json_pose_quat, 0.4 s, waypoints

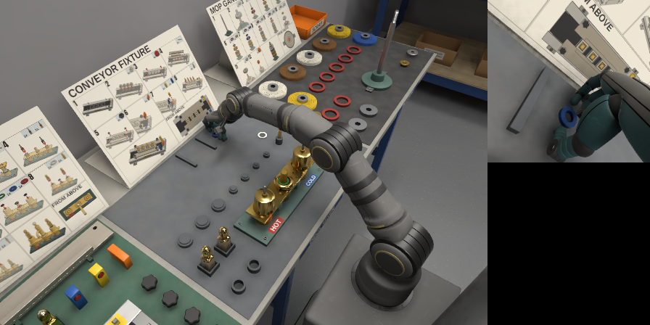R 671 -108 -2, 1 0 -100, 98 -18 1, 22, tips 13 16 91, 13 63 92, 5 37 62. Base. Camera 85 541 779, 41 -56 -72, -81 -59 -1
{"arm": {"position": [0.671, -0.108, -0.002], "rotation": [0.002, 0.768, 0.640, 0.002], "gripper": 0.022, "thumb": [0.013, 0.016, 0.091], "index": [0.013, 0.063, 0.092], "middle": [0.005, 0.037, 0.062]}, "base": [0.000, 0.000, 0.000]}

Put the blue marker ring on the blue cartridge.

{"arm": {"position": [0.670, -0.109, -0.004], "rotation": [-0.001, 0.767, 0.642, -0.001], "gripper": 0.013, "thumb": [0.014, 0.021, 0.091], "index": [0.014, 0.055, 0.091]}}
